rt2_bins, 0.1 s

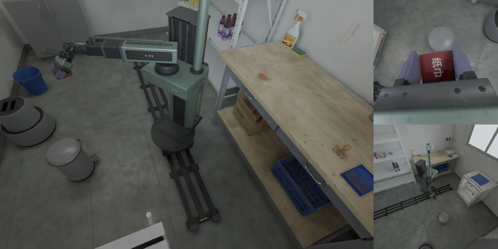R 490 -499 974, 75 -15 -64, -19 -98 0, 54. Base. Camera 836 638 1697, -53 -31 -79, -55 83 5

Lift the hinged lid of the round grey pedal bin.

0 128 128 120 128 128 128 136 128 128 128
